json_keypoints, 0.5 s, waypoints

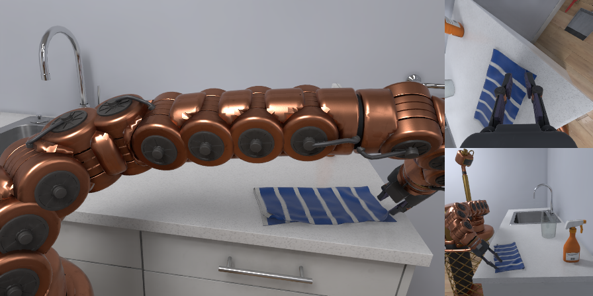R 389 -654 955, 64 -1 -77, -62 -59 -51, 26. Camera -276 -361 1313, 92 12 -37, 14 -99 4
{"arm": {"points": [312.0, -652.2, 1047.4, 403.2, -640.1, 967.1, 374.8, -667.1, 943.7]}}

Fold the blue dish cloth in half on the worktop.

{"arm": {"points": [305.2, -642.4, 1073.4, 387.9, -643.8, 983.4, 354.7, -669.2, 965.0]}}
